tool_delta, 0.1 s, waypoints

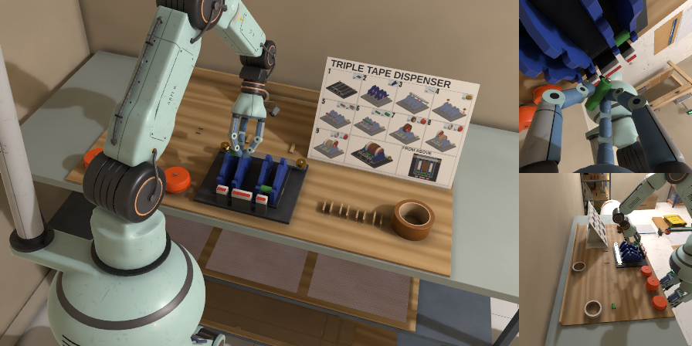R -15 874 991, -14 81 -57, 16 -55 -82, 11, tips 0 -26 147, 6 4 147, -6 3 146. Base. Camera 1035, 2 69 72, 100 -3 0

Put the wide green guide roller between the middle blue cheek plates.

R515511528494489527490t500509497i490493494m508495495 B500500500
